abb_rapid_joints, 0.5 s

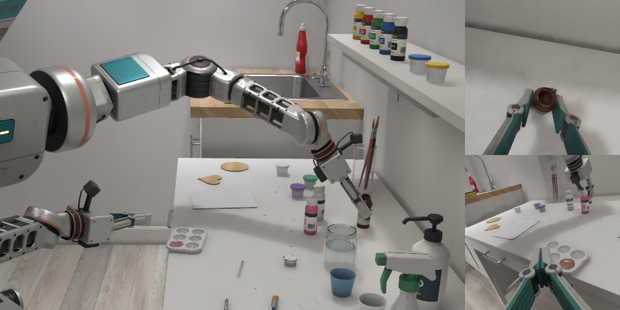R joints 97 -4 -110 110 -10 -36 -74, 361 322 84, 6 98 -19, 100 -7 0, 0. L joints -32 105 31 74 92 -52 -118, 652 816 52, 44 39 -81, 67 -74 0, 31. Torso joints 150. Camera 1425 -569 672, -63 71 -30, 74 67 2
T_ROB_R: MoveAbsJ [96.6,-3.5,-109.9,109.6,-10.1,-35.5,-73.6], vmax, fine, tool0;
T_ROB_R: g_MoveTo 0.0;
T_ROB_L: MoveAbsJ [-32.2,105.5,30.7,73.5,92.3,-51.7,-118.1], vmax, fine, tool0;
T_ROB_L: g_MoveTo 31.4;
Set_torso [150.4];

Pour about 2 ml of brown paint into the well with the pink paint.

T_ROB_R: g_MoveTo 0.5;
T_ROB_L: MoveAbsJ [-32.3,105.5,30.6,73.6,92.3,-51.5,-118.0], vmax, fine, tool0;
T_ROB_L: g_MoveTo 66.7;
